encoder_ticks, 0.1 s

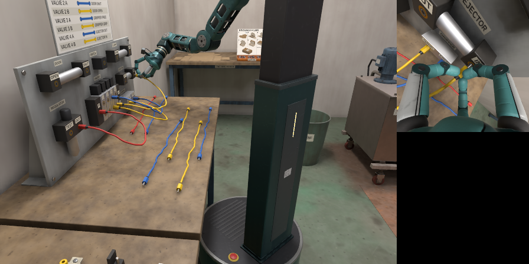R joints -9 31 63 54 -99 22, 582 246 978, 43 62 -66, 88 -46 13, 10, tips 0 -15 136, 7 4 132, -14 8 136. Torso joints 795. Base. Camera -690 864 1290, 71 -56 -42, -62 -78 -2
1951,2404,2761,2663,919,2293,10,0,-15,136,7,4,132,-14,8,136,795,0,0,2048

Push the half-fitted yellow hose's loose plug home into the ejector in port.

1959,2395,2771,2682,932,2274,0,0,-10,132,6,4,131,-6,1,129,795,0,0,2048
